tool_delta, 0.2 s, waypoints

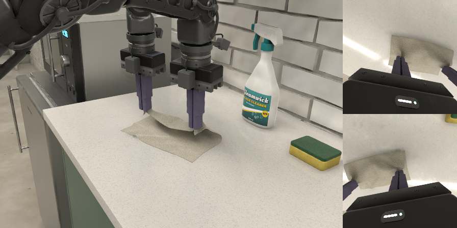R 62 337 715, 4 100 4, 77 0 -64, 2. L -63 337 818, 4 100 5, 77 0 -64, 2. Camera 406, 1 40 91, 100 -2 0

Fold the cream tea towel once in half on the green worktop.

R468499518501502500498 L467500518500503499502
